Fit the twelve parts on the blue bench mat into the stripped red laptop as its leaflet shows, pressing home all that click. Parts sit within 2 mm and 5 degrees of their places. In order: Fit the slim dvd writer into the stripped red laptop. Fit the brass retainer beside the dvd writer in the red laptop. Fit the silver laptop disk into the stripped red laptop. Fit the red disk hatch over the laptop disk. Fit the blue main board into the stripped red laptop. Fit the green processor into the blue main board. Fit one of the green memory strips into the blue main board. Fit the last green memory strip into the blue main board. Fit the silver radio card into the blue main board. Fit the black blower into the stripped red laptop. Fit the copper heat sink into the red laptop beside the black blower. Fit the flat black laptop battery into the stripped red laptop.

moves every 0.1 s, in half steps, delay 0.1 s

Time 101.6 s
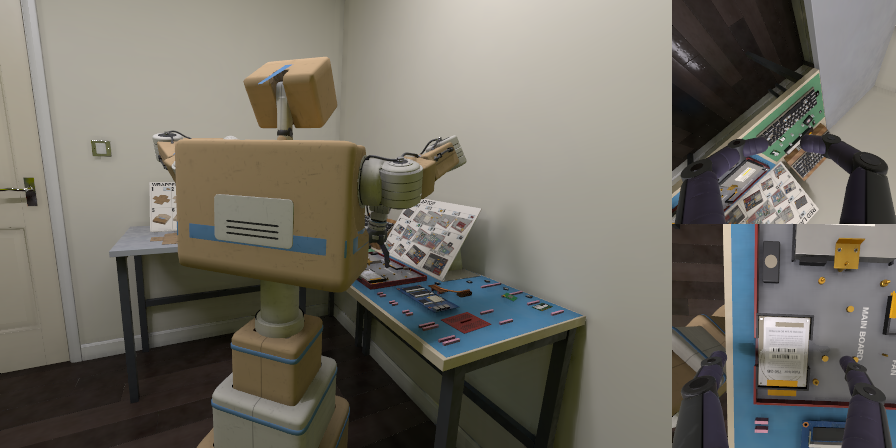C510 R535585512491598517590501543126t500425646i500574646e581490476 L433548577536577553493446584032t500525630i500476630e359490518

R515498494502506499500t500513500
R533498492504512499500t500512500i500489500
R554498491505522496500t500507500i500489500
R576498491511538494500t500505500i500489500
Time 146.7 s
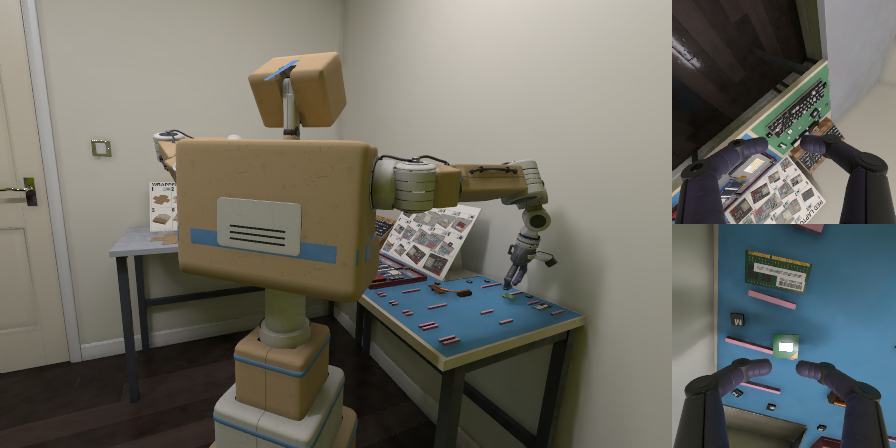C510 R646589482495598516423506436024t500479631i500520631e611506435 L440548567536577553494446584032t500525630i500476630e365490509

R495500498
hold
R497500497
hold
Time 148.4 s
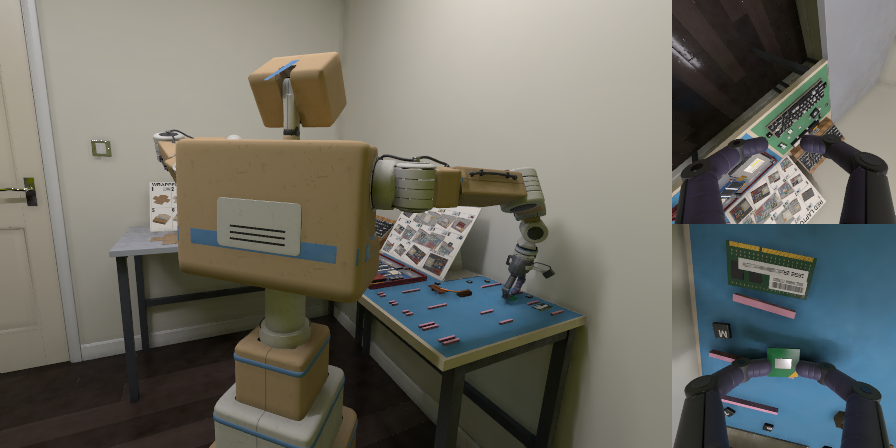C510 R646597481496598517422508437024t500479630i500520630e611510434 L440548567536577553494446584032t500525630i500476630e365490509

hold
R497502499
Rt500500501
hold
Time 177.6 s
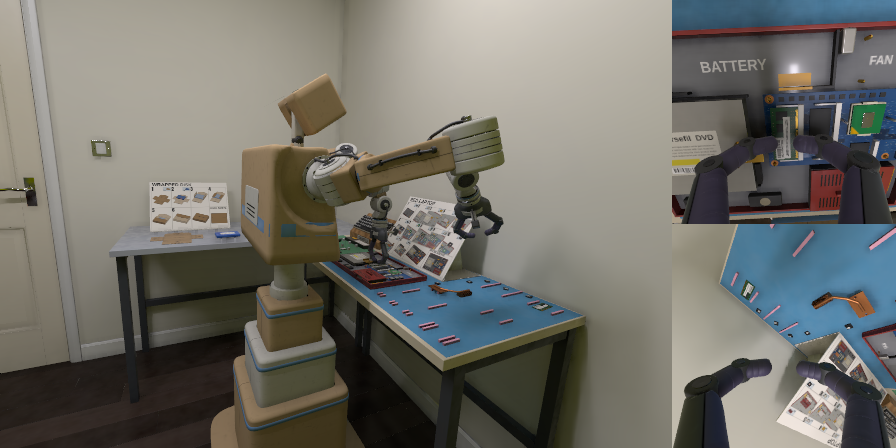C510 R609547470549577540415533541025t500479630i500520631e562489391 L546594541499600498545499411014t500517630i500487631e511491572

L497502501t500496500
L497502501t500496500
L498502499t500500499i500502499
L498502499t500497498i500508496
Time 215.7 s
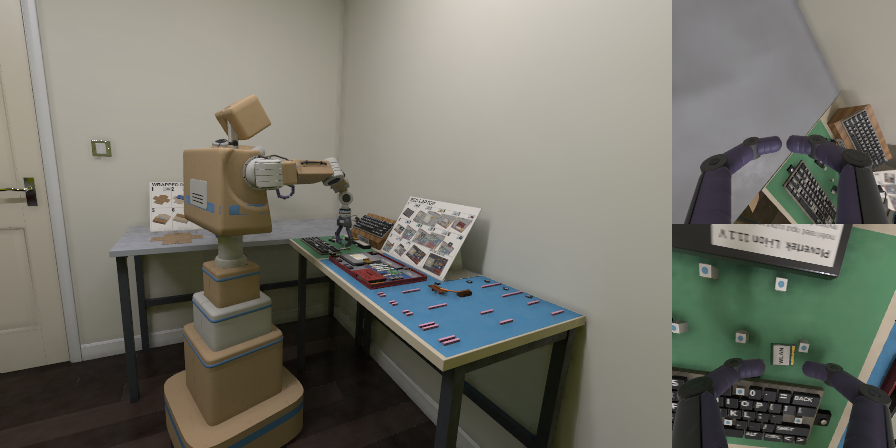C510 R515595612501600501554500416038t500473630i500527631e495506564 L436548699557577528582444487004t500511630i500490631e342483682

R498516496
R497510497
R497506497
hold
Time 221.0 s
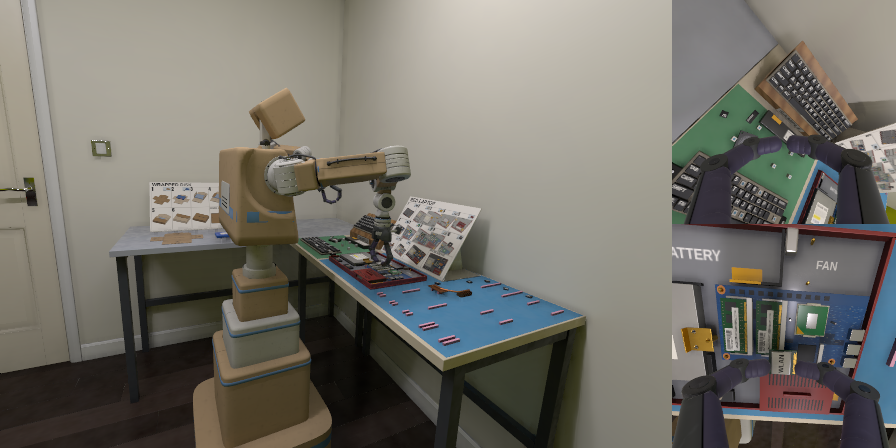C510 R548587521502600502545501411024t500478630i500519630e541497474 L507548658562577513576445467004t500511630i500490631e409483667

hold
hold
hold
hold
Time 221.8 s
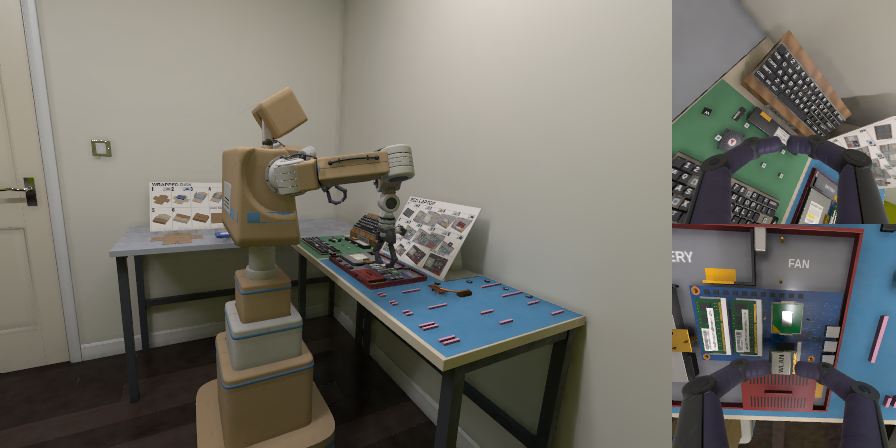C510 R550587517502600502543501410024t500478630i500519630e543497468 L512548655562577512576444465004t500511630i500490631e417483664

R497504503500498500500
R497508503
R498510499
R499508497
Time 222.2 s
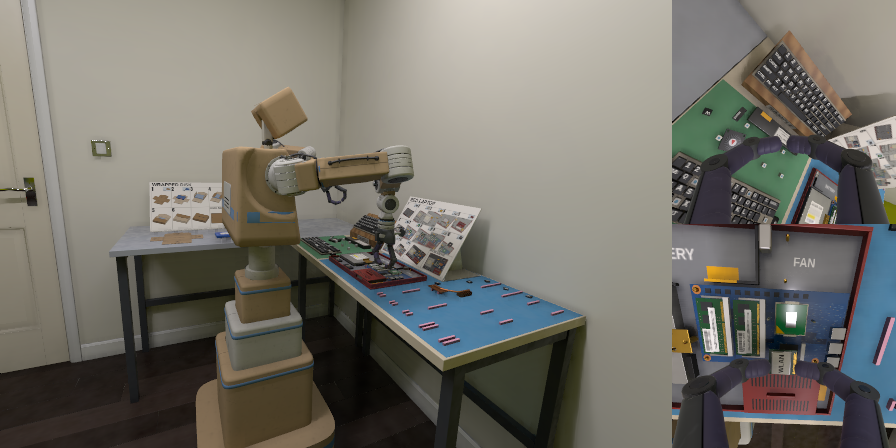C510 R549588518502600501544500410024t500478630i500519630e543498469 L511548655562577512576444465004t500511630i500490631e416483664

R499506497
R499506497
R498506499
R498504499
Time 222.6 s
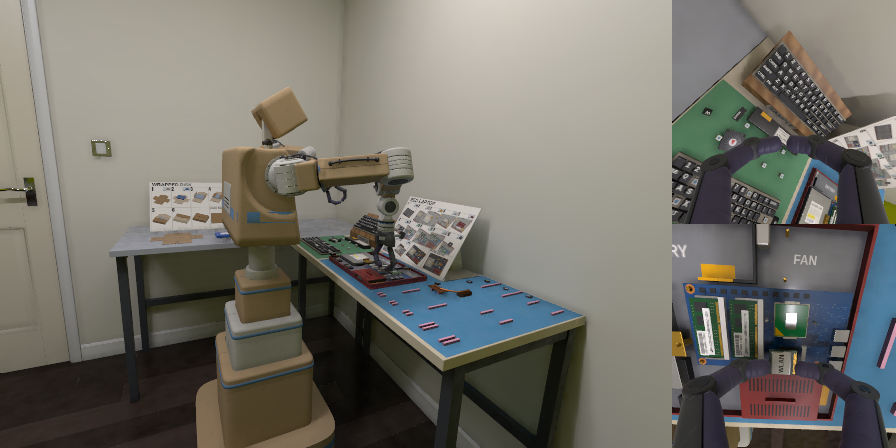C510 R550590518502600501544500410024t500478630i500519630e543499469 L511548655562577512576444465004t500511630i500490631e416483664

R498502499
hold
hold
hold
R501500494503502499500
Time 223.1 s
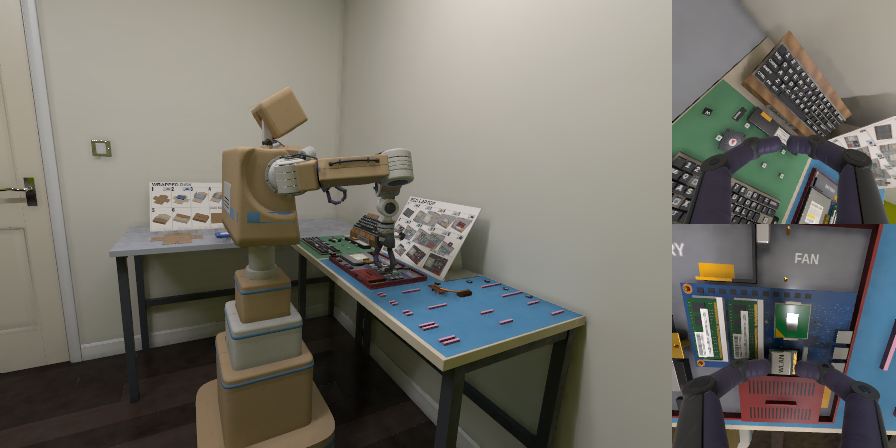C510 R550591518502600501544500410024t500478630i500519630e543500469 L511548655562577512576444465004t500511630i500490631e416483664

R500500489504502500500
R499502488506502501500
R500502491506502501500
R501502494
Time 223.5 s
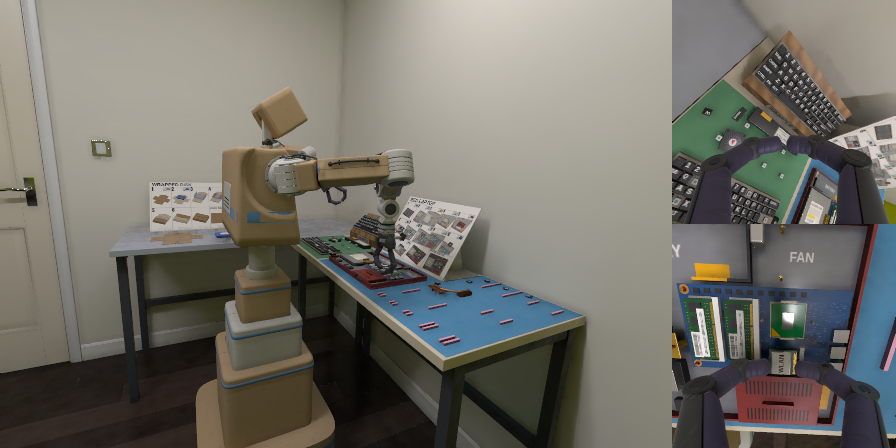C510 R550592517502600504543503410024t500478630i500519630e543501466 L511548655562577512576444465004t500511630i500490631e416483664

hold
R499498497
hold
hold
hold
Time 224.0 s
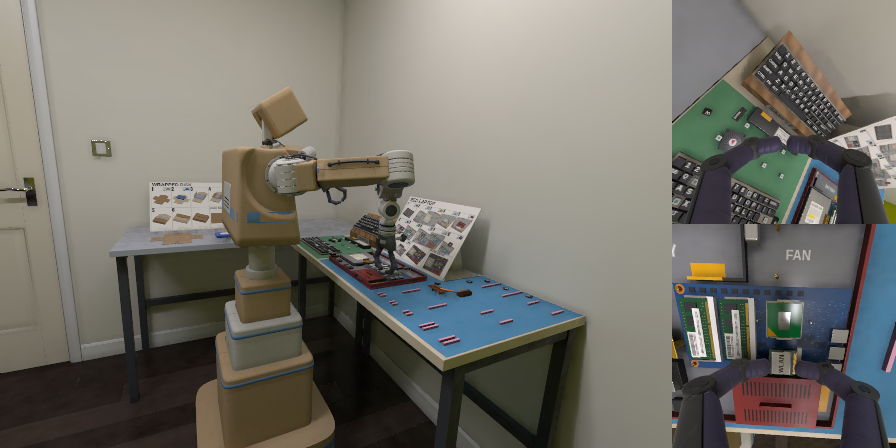C510 R550592516502600506543504410024t500478630i500519630e543501464 L511548655562577512576444465004t500511630i500490631e416483664

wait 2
R499496497501500498500
R499498497
R499502497
R498504499
R498504499
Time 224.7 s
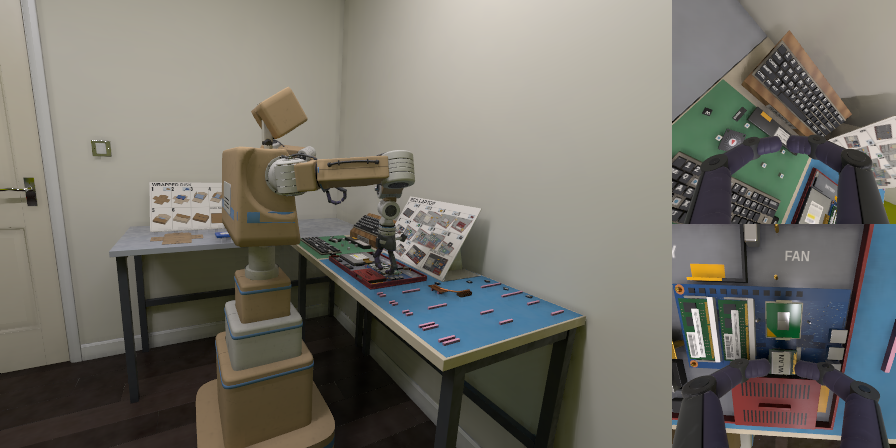C510 R550592516502600506543504410024t500478630i500519630e543501464 L511548655562577512576444465004t500511630i500490631e416483664

R499502497
R499502497
R499502497
R499498497
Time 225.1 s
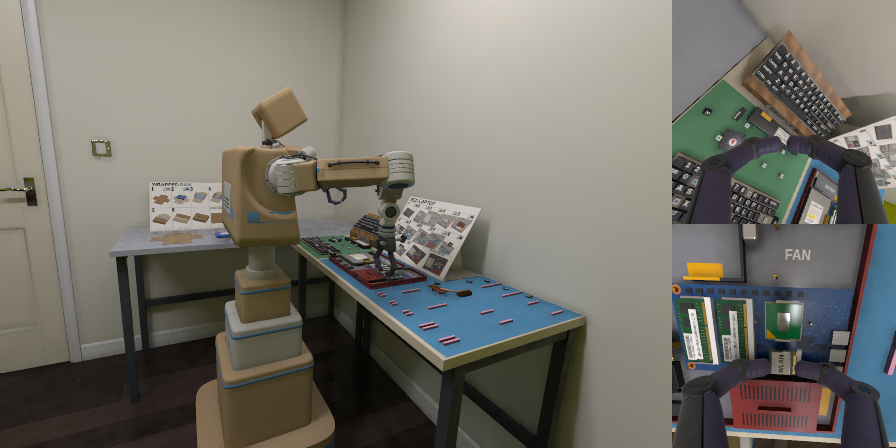C510 R550593516502600506543504410024t500478630i500518630e543502464 L511548655562577512576444465004t500511630i500490631e416483664

hold
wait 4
Rt500504498i500496499
Rt500502499i500498500
Rt500499500i500501500
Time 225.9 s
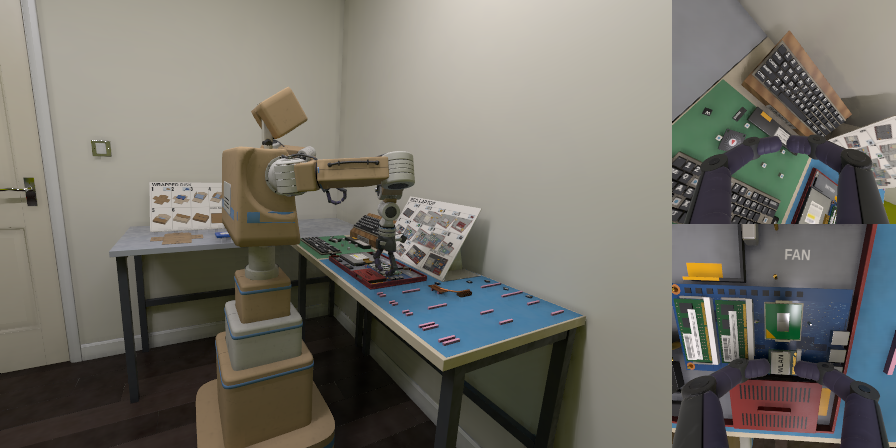C510 R550593516502600506543504410024t500478630i500518630e543502464 L511548655562577512576444465004t500511630i500490631e417483664

Rt500497500i500502500
Rt500496500i500504500
Rt500498500
Rt500499500
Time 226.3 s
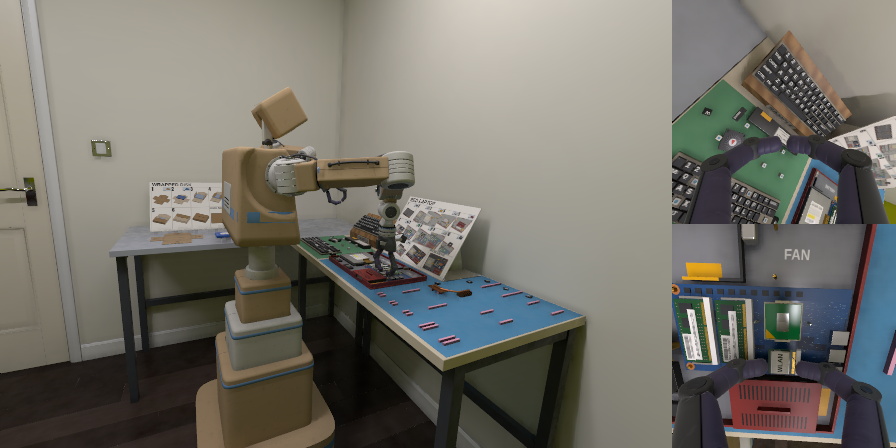C510 R550593516502600506543504410029t500475630i500520629e543502464 L511548655562577512576444465004t500511630i500490631e416483664

Ri500502500
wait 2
Ri500502501
R497494497
R497488497
R499484497
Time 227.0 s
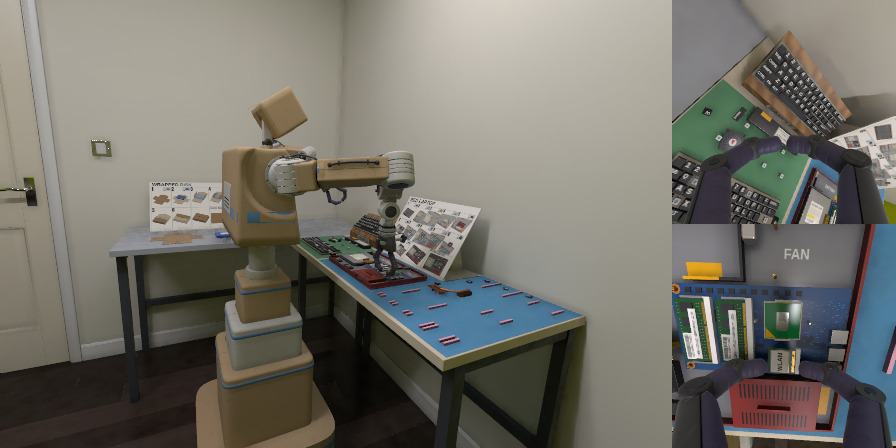C510 R550593515502600506543504410033t500474630i500523630e543502464 L511548655562577512576444465004t500511630i500490631e416483664

R500484500t500501500
hold
R498494499
hold
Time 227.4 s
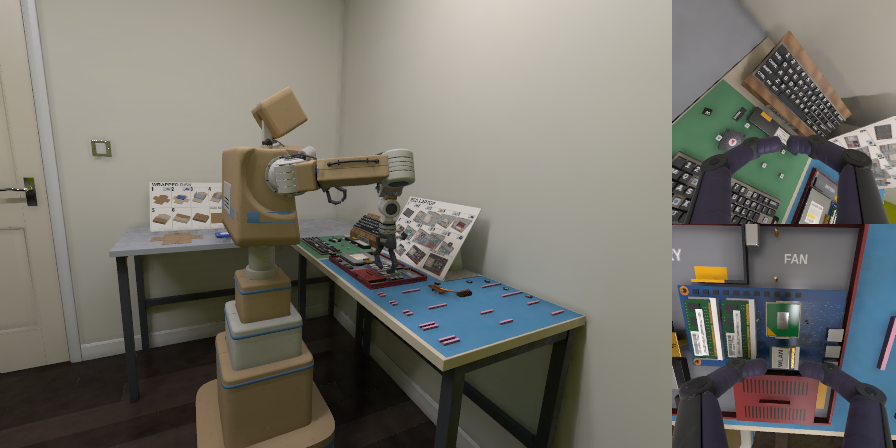C510 R550591516502600506543504410032t500475630i500523630e543500464 L511548655562577512576444465004t500511630i500490631e416483664

hold
Rt500501500i500499500
R500500500t500505500i500495500
R500502504
R500502504t500504500i500495500
Rt500503500i500495500
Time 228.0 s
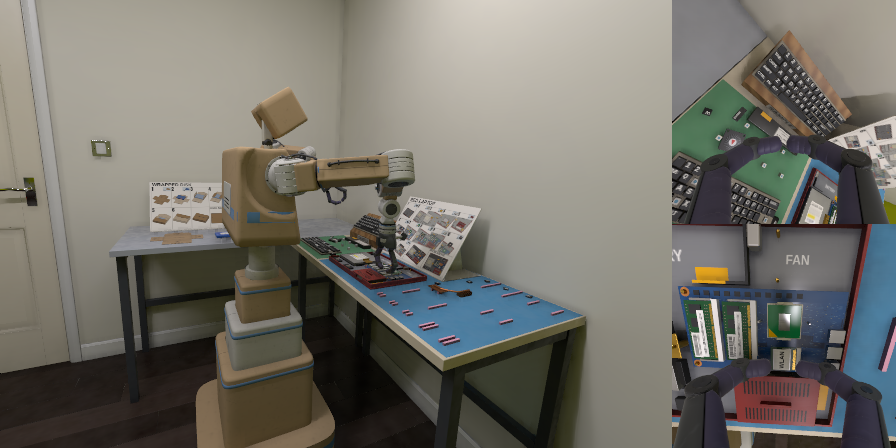C510 R551591516502600506543504410024t500479630i500519630e543500464 L511548655562577512576444465004t500511630i500490631e416483664

R498500499i500495500
R496504498t500503500i500495500
R498506499t500503500i500495500
R499504497t500504500i500495500
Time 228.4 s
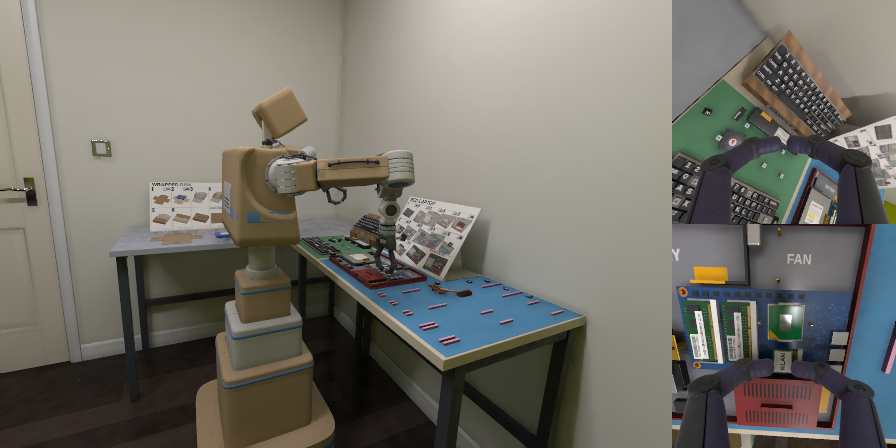C510 R550592516502600506543504410015t500482630i500514630e543501465 L511548655562577512576444465004t500511630i500490631e416483664

R499502497t500504500
R496504498t500504500
R496504498t500504500
R497504497t500503498i500493497
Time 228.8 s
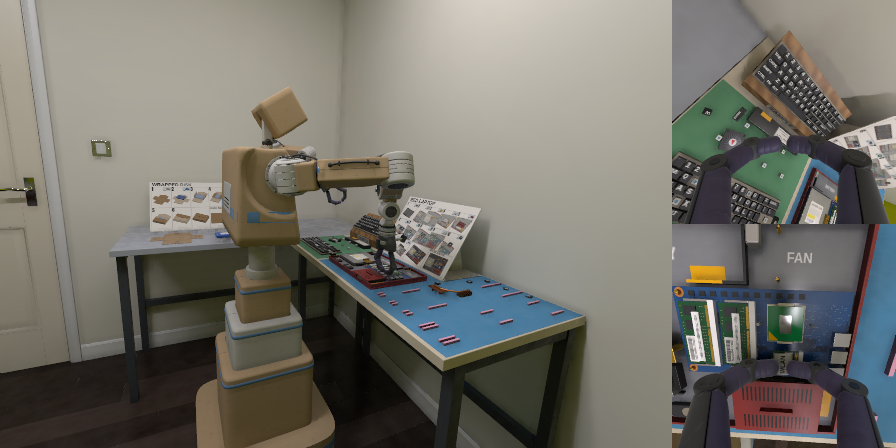C510 R550593517502600506543504410006t500487630i500510630e544502465 L511548655562577512576444465004t500511630i500490631e416483664

R499498497t500507495i500486492
Rt500509494i500484490
R498496499t500509495
Ri500490494
hold
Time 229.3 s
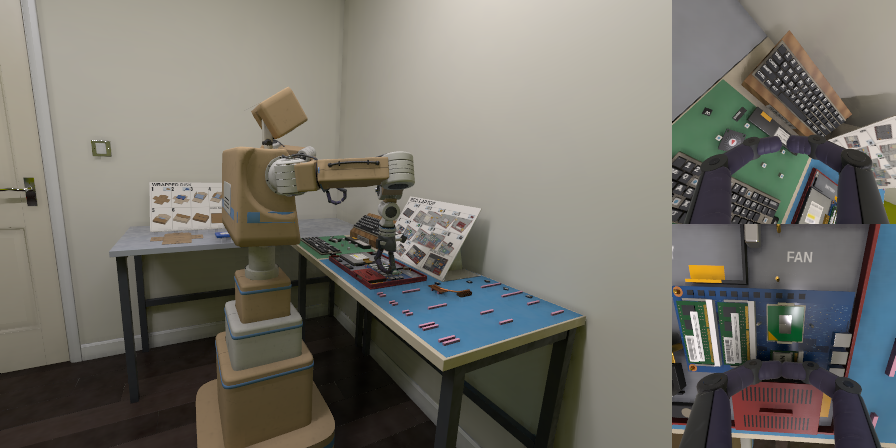C510 R550593517502600506543504410000t500492627i500504627e544502465 L511548655562577512576444465004t500511630i500490631e417483664

Rt500508496
Rt500500503i500501503 Lt500502500i500497500
R499490497t500502503i500500503 L496504498497498501500t500514501i500485500
R497480497t500499501i500501502 L493514497494494504500t500523502i500474505
R502458496502502496500t500506496i500492495 L490532498486484511500t500522505
R509434495506504492500t500512491i500482487 L487548499478472519500
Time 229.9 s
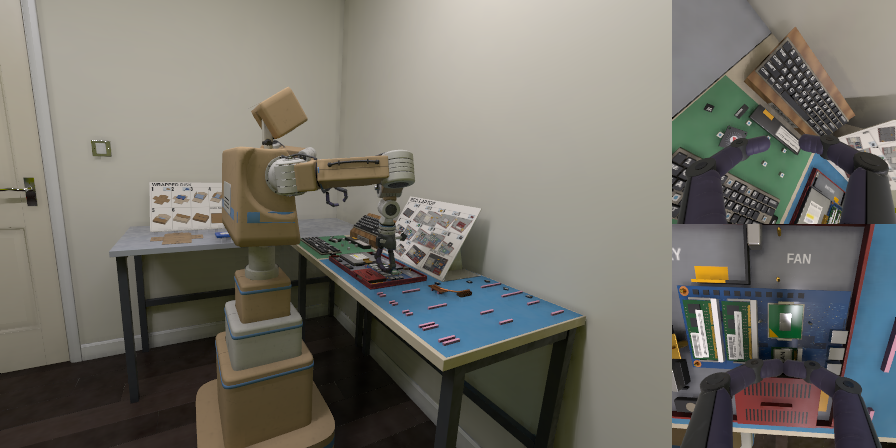C510 R550590516503600506542504410000t500492631i500506631e543501464 L511551655560579511578445470038t500528632i500473634e417484664

R529416489514508484500t500518487i500475479 L486560496471460526500
R551402484522514475500t500517487i500475479 L485570493466450533500
R565398483529518469500 L488574492467444535500
R565402487535518465500 L488572492473444536500t500499499
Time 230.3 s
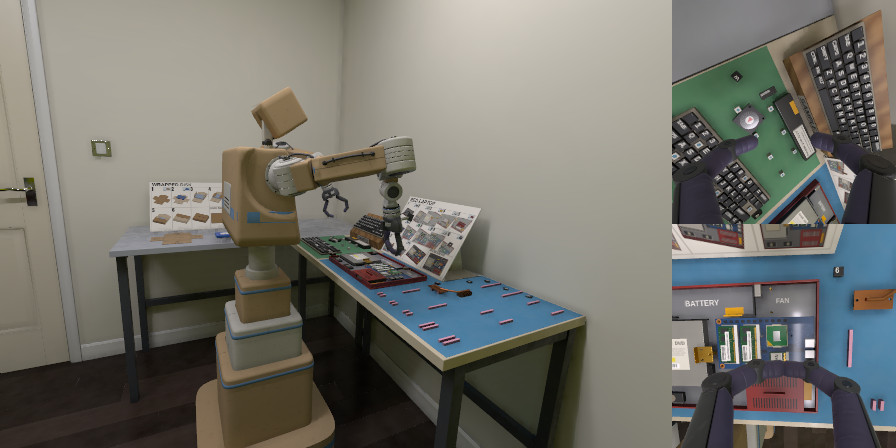C510 R559571514519597518536510407000t500494629i500504629e540493454 L507566654538592507592461509056t500537635i500464636e427485662

R564410489535518465500 L488570497477444536500t500499500
R564418489534516469500 L487572501482444536500t500500501e582528469
R555430490528512477500 L487566501486450531500t500501500
R541442488521508483500 L487554499491460525500
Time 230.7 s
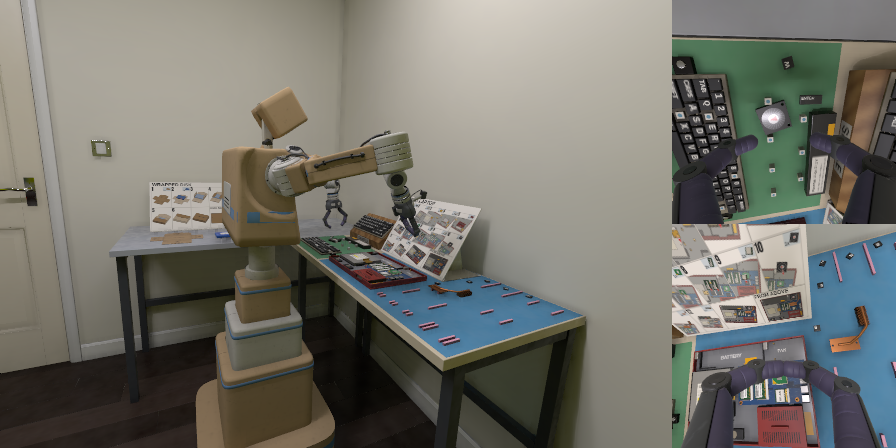C510 R573553512543582537529527408000t500494629i500504629e534492437 L503583653510599502585490552055t500536636i500464636e444490657

R525458489512506488500 L490540498497474516500
R516474494507504494500 L493526497500484509500
R508486497503502497500 L495514498500492504500
L496504498
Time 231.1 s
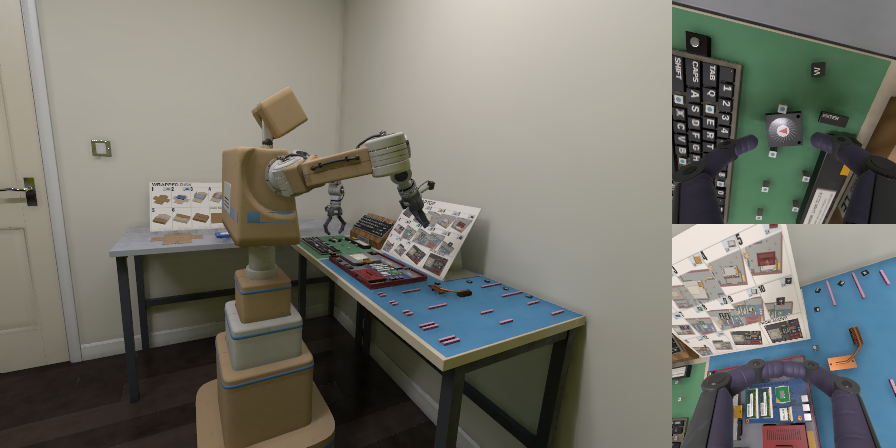C510 R579545510550576542527532409000t500494629i500504629e531493431 L502591652499600500575501567056t500537635i500464636e453496653

L498502499
hold
L498500499
hold
